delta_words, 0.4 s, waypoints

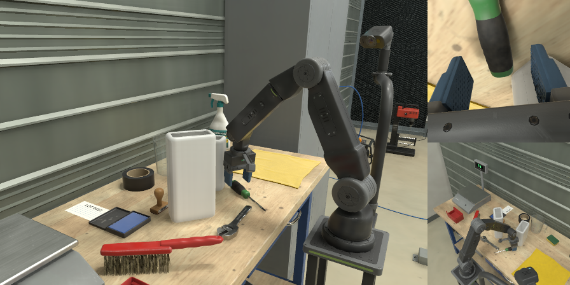R 86 471 1093, -5 99 10, -89 0 -46, 64. Camera 520, 0 29 96, 100 -1 0

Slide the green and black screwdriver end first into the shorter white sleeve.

R down 32 away 2 tipaway 0 close 18
